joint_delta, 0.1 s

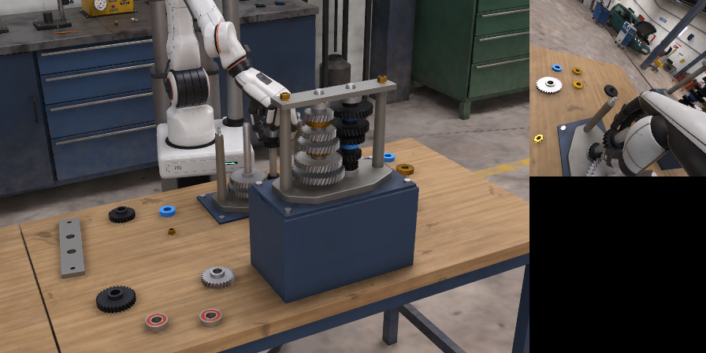R joints -14 -15 129 23 51 -78, 444 204 976, 0 0 -100, 55 83 0, 41, tips 22 33 176, 34 95 178, 8 97 178, -14 61 80, -31 59 72. Torso joints 425. Base. Camera 2159 -73 1676, -90 13 -43, 16 99 -2

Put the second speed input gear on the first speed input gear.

R501503506508492495484t501525494i498486496m500484495r500500500l501500500 B500500500
